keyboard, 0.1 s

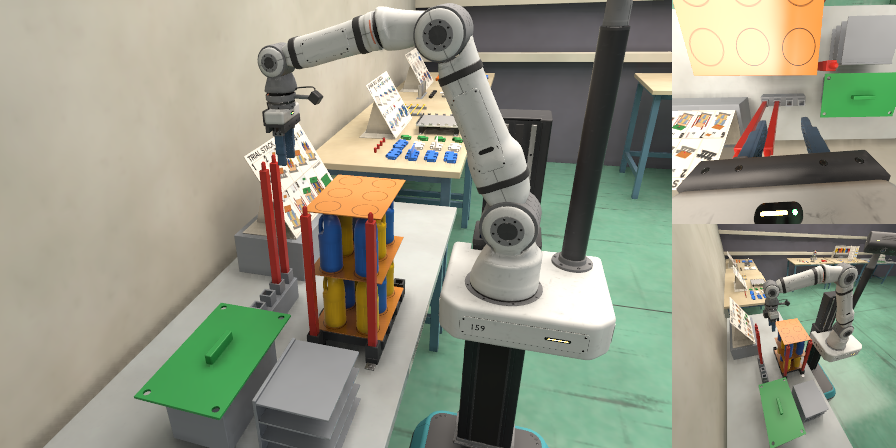R -136 375 1162, 0 100 0, -26 0 -97, 48. Base. Camera 868, -2 43 90, 100 5 0

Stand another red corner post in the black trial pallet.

> a2 r1 w6 q4
